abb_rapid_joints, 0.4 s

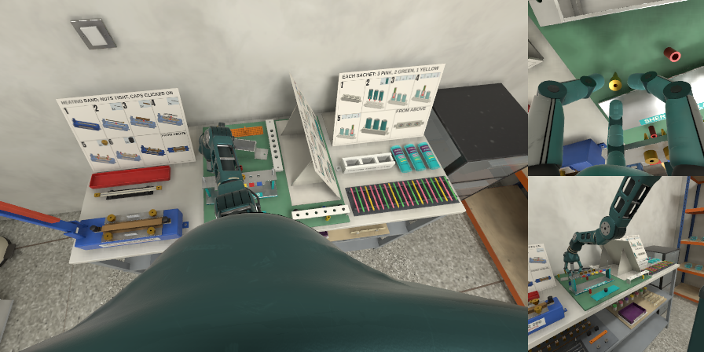R joints -9 31 55 22 -51 144, 595 113 72, 0 0 -100, -81 -59 0, 34, tips 0 -25 153, 22 13 152, -22 13 153. Torso joints 798. Base. Head -7 62. Camera 94 -8 874, 47 -6 -88, -12 -99 0
MoveAbsJ [-8.8,31.0,54.7,22.2,-51.3,144.1], vmax, fine, tool0;
g_MoveTo 34.0;
Set_thumb [0.0,-25.2,152.6];
Set_index [21.9,12.6,152.3];
Set_middle [-22.0,12.7,152.6];
Set_torso [797.8];
Set_base [0.0,0.0,0.0];
Set_head [-7.0,62.0];

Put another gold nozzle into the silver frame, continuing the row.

MoveAbsJ [-9.1,30.9,53.0,22.5,-49.3,143.8], vmax, fine, tool0;
g_MoveTo 33.7;
Set_thumb [0.0,-24.9,152.6];
Set_index [21.4,12.4,152.2];
Set_middle [-21.5,12.5,152.6];
